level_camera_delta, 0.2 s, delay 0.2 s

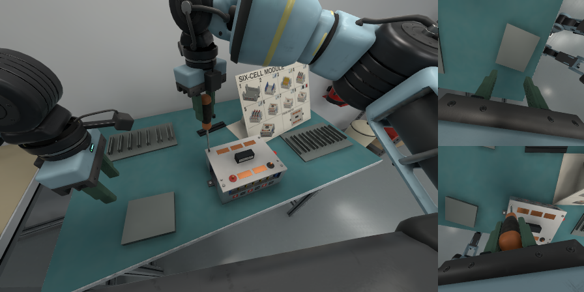R -38 226 334, -1 100 0, 69 0 72, 29. L -232 285 153, 0 100 -1, 35 -1 -94, 52. Base. Head -9 47. Camera 477, 0 73 68, 100 0 0

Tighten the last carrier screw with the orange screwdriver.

R501506501501573500471 L500501500 B500500500
